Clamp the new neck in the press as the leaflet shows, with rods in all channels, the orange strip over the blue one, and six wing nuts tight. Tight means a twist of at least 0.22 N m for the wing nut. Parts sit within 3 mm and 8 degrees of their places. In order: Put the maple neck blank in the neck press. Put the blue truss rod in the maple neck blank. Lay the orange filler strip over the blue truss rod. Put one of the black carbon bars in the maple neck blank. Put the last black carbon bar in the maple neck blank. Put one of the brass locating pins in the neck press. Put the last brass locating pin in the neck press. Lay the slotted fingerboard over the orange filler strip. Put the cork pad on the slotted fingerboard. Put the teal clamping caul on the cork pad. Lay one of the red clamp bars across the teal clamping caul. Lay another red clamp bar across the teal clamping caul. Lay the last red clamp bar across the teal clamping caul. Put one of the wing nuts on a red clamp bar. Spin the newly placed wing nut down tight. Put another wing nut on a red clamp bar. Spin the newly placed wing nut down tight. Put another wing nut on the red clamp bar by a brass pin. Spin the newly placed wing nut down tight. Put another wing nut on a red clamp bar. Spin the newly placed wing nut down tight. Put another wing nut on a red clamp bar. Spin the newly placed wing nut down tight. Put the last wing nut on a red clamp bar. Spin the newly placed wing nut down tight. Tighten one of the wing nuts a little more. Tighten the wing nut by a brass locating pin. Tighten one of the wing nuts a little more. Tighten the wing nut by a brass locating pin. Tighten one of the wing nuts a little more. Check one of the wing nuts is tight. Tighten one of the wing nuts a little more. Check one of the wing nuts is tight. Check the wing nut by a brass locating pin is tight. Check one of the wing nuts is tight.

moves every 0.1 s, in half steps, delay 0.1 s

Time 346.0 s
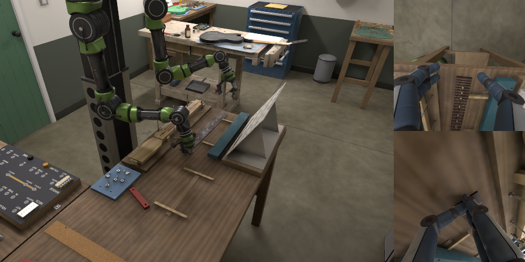C535 R495725532495592538444466576000t500505638i512512656m488516657e403667541 L554703650499600500586501450073t500545646i512455647m488455647e457667640

R538502566 L500518498
R538502568 L502520498500502500500
R538502568 L500520498
R538502568 L502518498
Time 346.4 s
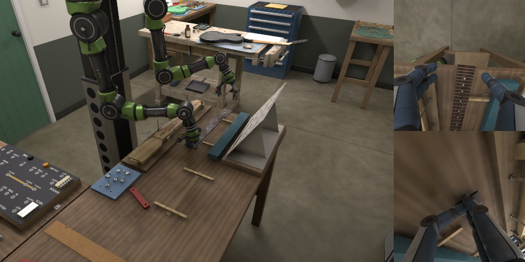C535 R501725543495592538444466576000t500505638i512512656m488516657e407667541 L555707649499600500586501449083t500551646i512451647m488451647e457667640

R538502568 L501518496
R536502568 L503518497
R536502566 L503516497
R533502561 L503516497
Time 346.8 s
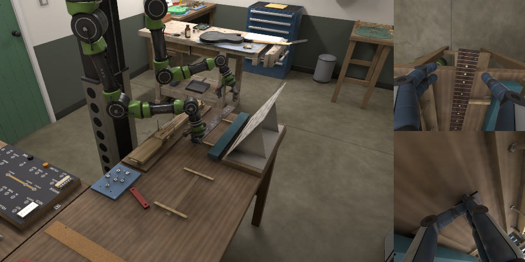C535 R508725554495592538444466576000t500505638i512512656m488516657e413666542 L555710649499600500586501449083t500551646i512450647m488450647e457667640

R534502559 L503514497
R530502556 L503514497
R529502554 L501512496
R524502549 L500512498
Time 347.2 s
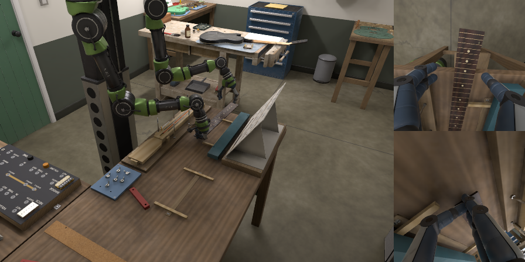C535 R514725563495592538444466576000t500505638i512512656m488516657e420665544 L556713648499600500586501449083t500551646i512450647m488450647e457667640

R523502544 L500510498
R520502539 L500508498
R519502533 L500508498
R515502526 L500506498
